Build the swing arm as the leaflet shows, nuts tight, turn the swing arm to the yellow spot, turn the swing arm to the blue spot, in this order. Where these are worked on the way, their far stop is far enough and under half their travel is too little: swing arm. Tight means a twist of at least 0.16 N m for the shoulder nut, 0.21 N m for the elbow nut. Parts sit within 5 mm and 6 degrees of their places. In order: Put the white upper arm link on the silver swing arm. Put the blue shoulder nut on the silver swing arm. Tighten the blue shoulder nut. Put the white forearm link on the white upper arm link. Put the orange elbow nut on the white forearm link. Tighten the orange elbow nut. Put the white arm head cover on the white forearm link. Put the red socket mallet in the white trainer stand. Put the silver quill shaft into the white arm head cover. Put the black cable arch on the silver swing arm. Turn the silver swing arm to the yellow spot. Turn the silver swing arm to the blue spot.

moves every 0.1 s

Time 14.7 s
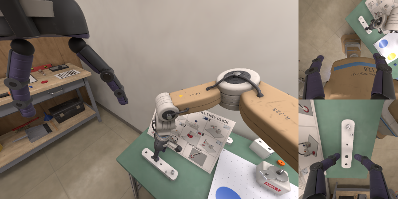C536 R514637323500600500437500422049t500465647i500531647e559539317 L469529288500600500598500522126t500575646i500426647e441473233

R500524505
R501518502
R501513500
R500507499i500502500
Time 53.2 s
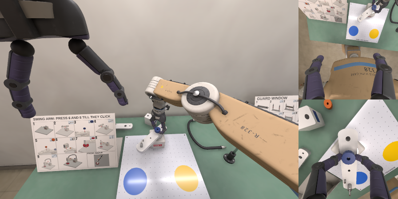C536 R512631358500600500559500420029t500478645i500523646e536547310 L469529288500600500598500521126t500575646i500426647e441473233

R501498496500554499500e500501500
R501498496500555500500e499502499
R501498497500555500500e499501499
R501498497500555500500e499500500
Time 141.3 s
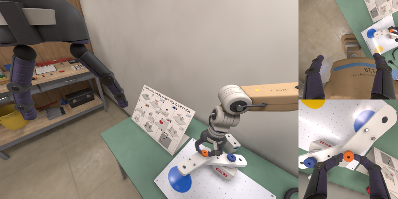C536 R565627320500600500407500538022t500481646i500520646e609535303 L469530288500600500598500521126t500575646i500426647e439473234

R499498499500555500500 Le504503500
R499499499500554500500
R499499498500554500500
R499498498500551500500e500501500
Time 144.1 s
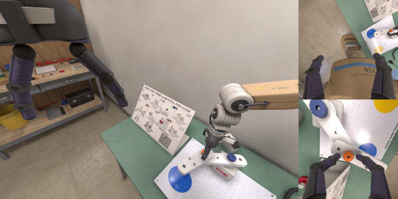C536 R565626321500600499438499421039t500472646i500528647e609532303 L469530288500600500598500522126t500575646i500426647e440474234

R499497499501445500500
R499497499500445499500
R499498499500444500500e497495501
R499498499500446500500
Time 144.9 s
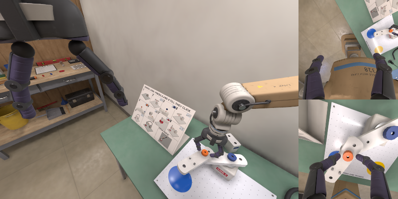C536 R565625321500600500588500453039t500472646i500528647e607529303 L469529288500600500598500522126t500575646i500426647e440473234

R499498499500445500500e500503501
R499498499500445500500
R499500499500445500500
R500501499500446500500
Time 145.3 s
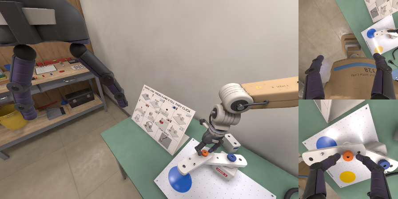C536 R565626321500600500594500533039t500472646i500528647e607530303 L469530288500600500598500521126t500575646i500426647e439473234

R499501499500446500500
R499502499500449500500
R499501498500468500500e497498501
hold
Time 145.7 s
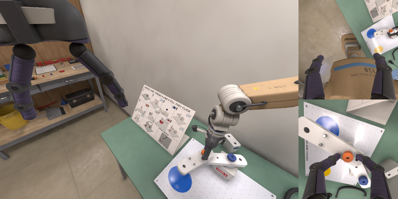C536 R564627321500600500553500585039t500472646i500528647e607529304 L469530288500600500598500522126t500575646i500426647e440473234

R499498499500498500500
hold
hold
R500499498500501500500t500505500i500495500
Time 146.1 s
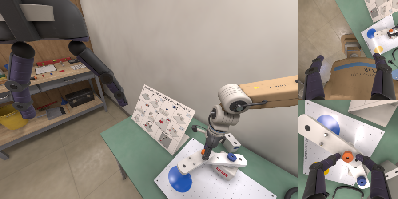C536 R564626321500600500552500586039t500472646i500528647e606529304 L469530288500600500598500522126t500575646i500426647e440473234

R500499498500502500500
R500498498500503500500t500505500
R499498499501506500500t500505500i500495500
R499498499501524500500t500505500i500495500
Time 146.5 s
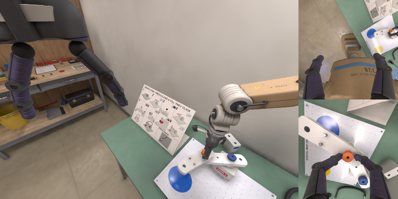C536 R565626321500600500556500583028t500477646i500523646e607529303 L469530288500600500598500522126t500575646i500426647e440473234

R499498499500544500500t500501500i500495500
R499498499500554500500t500502500i500499500
R499499499500557500500t500514495i500482493e501502500
R500499499500556500500t500526488i500466482
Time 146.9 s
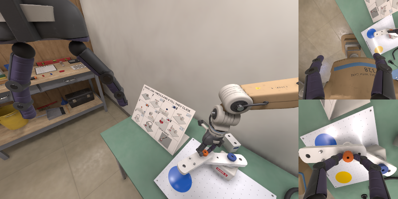C536 R565626321500600500597501524024t500479646i500520647e608531303 L469530288500600500598500522126t500575646i500426647e440473234

R500498499500556500500t500533481i500456472
R500498499500553499500t500532482i500458473
R499498499500550499500t500532483i500457473
R499497499500542500500e499500500
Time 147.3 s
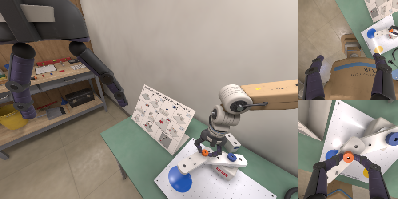C536 R565627321500600500589500455021t500481645i500519646e608533303 L469530288500600500598500522126t500575646i500426647e440473234

R499497498500535500500
R499497498500530500500t500529485i500459476
R499497499500528500500t500526488i500463480
R499497499500528500500t500520491i500470486
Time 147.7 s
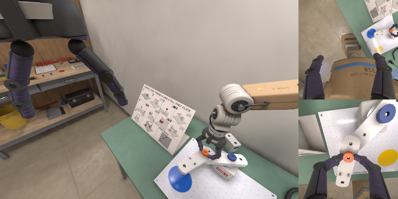C536 R565626321499600500556500417021t500481645i500519646e609532303 L469529288500600500598500521126t500575646i500426647e440473233

R499497499501528499500t500514495i500478492
R499497498501528499500i500478491
R500498498500528500500
R500498499500528500500e500499500
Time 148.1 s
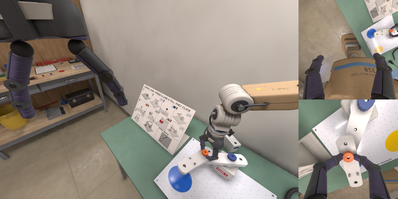C536 R565626321500600500512500401022t500480646i500519646e609534303 L469529288500600500598500522126t500575646i500426647e440473233

R500497499500528500500
R500497498500528500500
R500497498500528500500t500519493i500473488
R500498498500528500500t500515494i500478491
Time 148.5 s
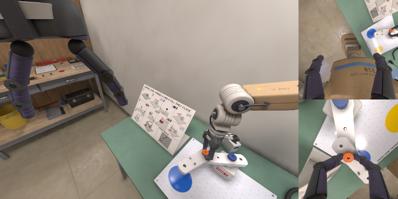C536 R565626321500600500471500404022t500481646i500519646e609534303 L469529288500600500598500522126t500575646i500426647e440473233

R499498499500528500500t500517493i500475489
R500498499500528500500
R500497499500528500500t500516494i500476490e498498501
R500497498500528500500t500515494i500477490
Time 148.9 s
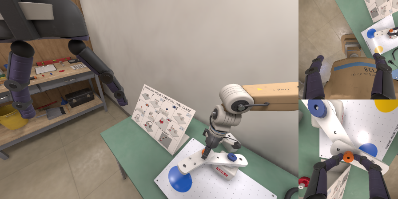C536 R565626321500600500434500425022t500481646i500519646e609535303 L469530288500600500598500522126t500575646i500426647e440473234

R500498498500528500500t500518492i500473487
R500499498500528500500t500522490i500469484
R500498499500528499500t500524488i500465481
R499497499500527499500t500527486i500461477
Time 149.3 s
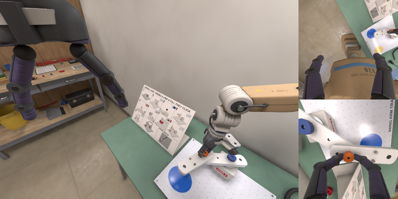C536 R565627320500600500411499454022t500481646i500519646e610536303 L469530288500600500598500522126t500575646i500426647e439473234

R499497498500528500500t500529484i500457473
R499497498500528500500t500531484i500456472
R499497498500528500500t500528486i500459476
R499498499500528500500t500530484i500456472e497498501
